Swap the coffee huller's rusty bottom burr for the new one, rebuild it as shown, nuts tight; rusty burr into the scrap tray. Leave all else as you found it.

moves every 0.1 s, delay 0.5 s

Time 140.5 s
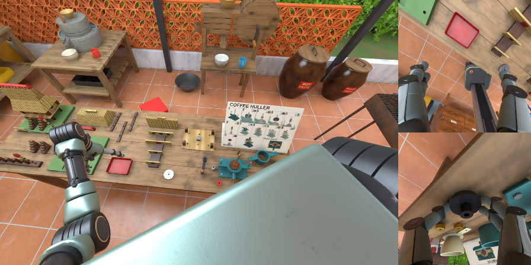C558 R587725303520593531426494567052t500466644i512536646m488535647e594613236 L390666315499600499590502544126t500575645i512426647m488426647e426620245 E474557

Rt500490501
Rt500490501
hold
hold
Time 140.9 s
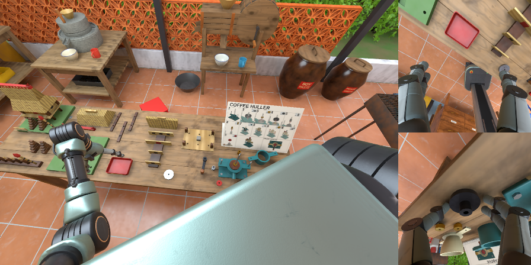C558 R587725303520593531426494567061t500463644i512542646m488540646e594613236 L391666315499600499590502544126t500575645i512426647m488426647e426620245 E474557

R502489497
R502474497t500493501
R498461501501501501500t500503500
R494454504501502500500t500504500i500496500m500496500
R490450512501502500500t500512499i500488500m500488500
R488450520501503500500t500511499i500488500
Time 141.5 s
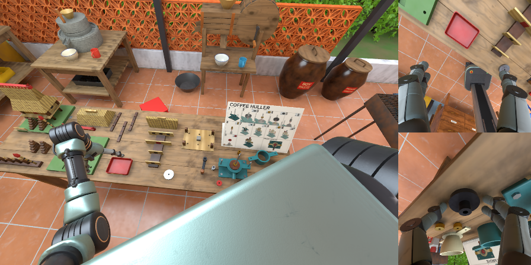C558 R587725303521593531426494567066t500457645i512541646m488540646e594613236 L391666314499600499590502544126t500575645i512426647m488426647e426620245 E474557

R486454526501503500500t500512500i500488500m500488500
R485460530501503500500t500512500i500495500m500495500
R483467535501503500500t500511500i500495500m500495500
R479473538502503500500t500503500
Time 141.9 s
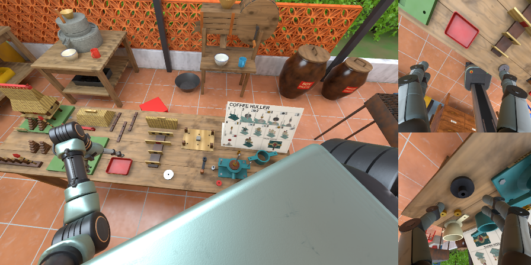C558 R585710304521593531427493568069t500454646i512540646m488540646e602605234 L390666314498600499590502544126t500575645i512426647m488426647e426620245 E474557

R473481538502503500500t500510497i500489498m500489498
R468492534501503500500t500504499i500497499m500497499
R465508522501503500500t500513497i500492498m500492498
R465520507501502500500t500498501i500504501m500504501
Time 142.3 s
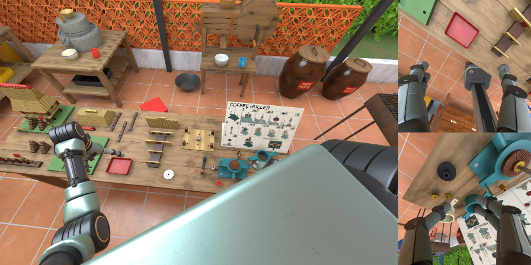C558 R580691314522592532430492571043t500467646i512527647m488527646e612600244 L390666315499600499590502544126t500575645i512426647m488426647e426620245 E474557

R469525496501502500500
R476524490502502500500t500494502
R484518490
R490512492
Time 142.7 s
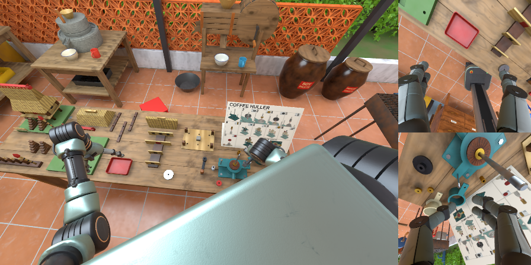C558 R568684331523592532433491574026t500477644i512520645m488520645e601612252 L390666314498600499590502544126t500575645i512426647m488426647e426620245 E474557

R495506496
R498503498500501500500
R500500499
R500499499500500500500
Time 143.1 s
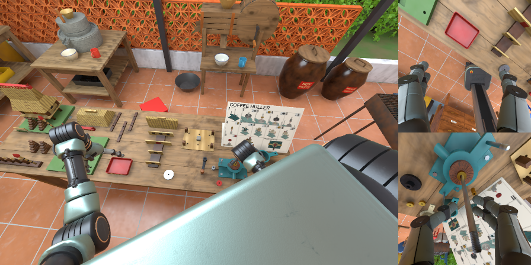C558 R556693331524591533436490576030t500476645i512523646m488523646e579624245 L391666314499600499590502544126t500575645i512426647m488426647e427620244 E474557

hold
hold
Rt500497501i500503501m500503501
Rt500485504i500515504m500515504
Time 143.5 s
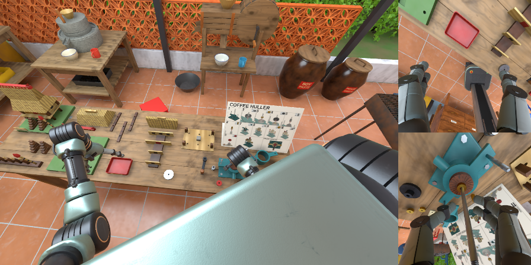C558 R552697329525591533436490576032t500475645i512524646m488523646e574625243 L390666314499600499590502544126t500575645i512426647m488426647e426620245 E474557

Rt500468504i500530504m500530504
Rt500461501i500543500m500543500
Rt500466497i500533497
Ri500523495m500524495
Rt500488497m500511497
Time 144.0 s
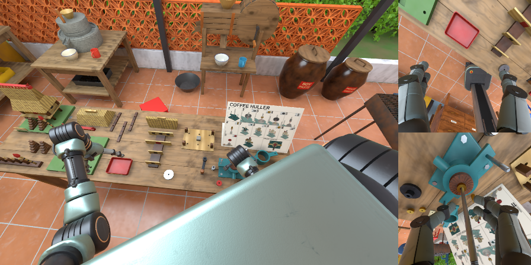C558 R552697329525591533436490576034t500474646i512525647m488525647e574625243 L390666314499600499590502544126t500575645i512426647m488426647e426620245 E474557

Rt500493498
hold
Rt500505500i500495500m500495500
Rt500513500i500487500m500488500
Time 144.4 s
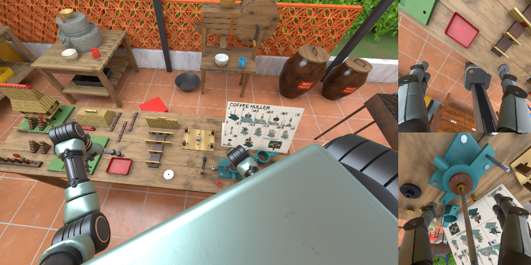C558 R552697329525591533436490576116t500433648i512566649m488566649e574625243 L390666314499600499590502544126t500575645i512426647m488426647e426620245 E474557

Rm500489500
Rt500510499i500489499m500490499
Rt500507500i500488500m500489500
Rt500506500i500488500m500489500
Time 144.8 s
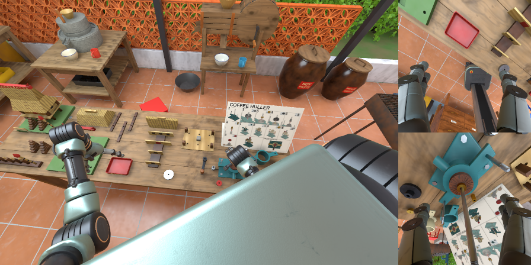C558 R552697329525591533436490576126t500424645i512573646m488574647e574625243 L390666314499600499590502544126t500575645i512426647m488426647e426620245 E474557

Rt500506500i500487500m500488500
Rt500506500i500488495m500489499
Rt500507499i500488490m500489494
Rt500508500i500487485m500488489
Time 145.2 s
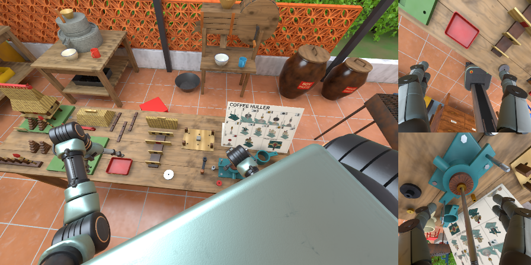C558 R552697329525591533436490576104t500439646i512558646m488560647e574625243 L390666314499600499590502544126t500575645i512426647m488426647e426620245 E474557

Rt500509498i500489488m500487485
Rt500510495i500489493m500489489
Rt500510491i500497498m500489494
Rt500510488i500495500m500497498
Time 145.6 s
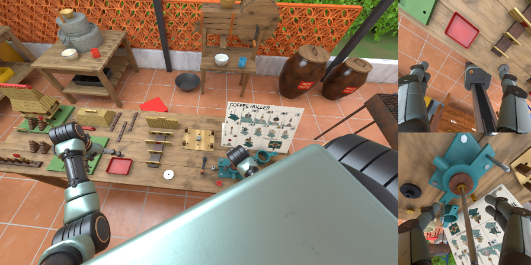C558 R552697329525591533436490576081t500446646i512542644m488546646e574625243 L390666314499600499590502544126t500575645i512426647m488426647e426620245 E474557

Rt500511488i500496500m500495499
Rt500509492m500497500
Rt500508497i500498500
Rm500500501
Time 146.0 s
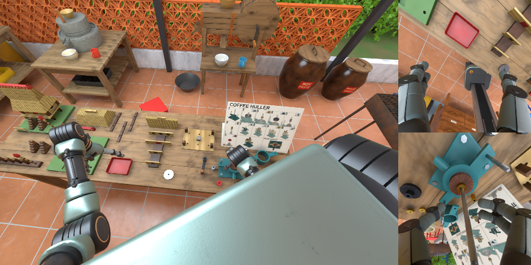C558 R552697329525591533436490576055t500457643i512528631m488530632e574625243 L390666314499600499590502544126t500575645i512426647m488426647e426620245 E474557

Rt500496503i500498499m500498499
Rt500502500i500500499m500499500
R501502499i500501500
R501512499i500501500
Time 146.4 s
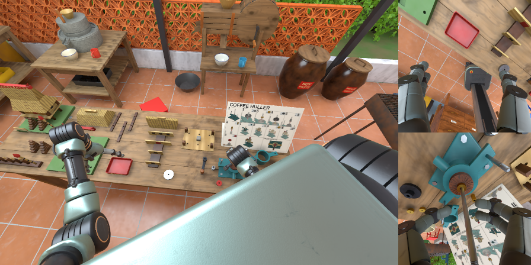C558 R552697329525591533436490576038t500470629i512524631m488525631e574625243 L390666314499600499590502544126t500575645i512426647m488426647e426620245 E474557

R500521500
R499522499
R499519499
R500514499
R501509500
